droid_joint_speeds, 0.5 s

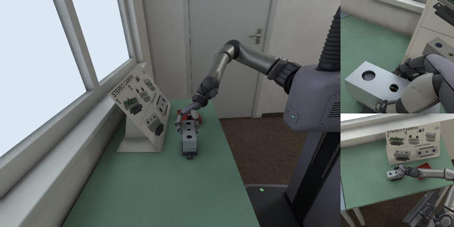R joints 118 38 60 114 65 30 -75, 505 61 87, -4 60 -80, 100 7 1, 43, tips 13 10 105, 18 65 106, 3 66 105, -11 65 102. Torso joints 613. Base. Camera 484 576 458, 14 -86 -49, -99 -11 -10

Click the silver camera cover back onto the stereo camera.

[-0.04, 0.01, 0.00, -0.01, -0.05, -0.03, 0.03, 0.65, 0.000, 0.000, 0.000, 0.000, 0.000, 0.000, 0.000, 0.000, 0.000, 0.000, 0.000, 0.000, 0.000, 0.000, 0.000, 0.000]
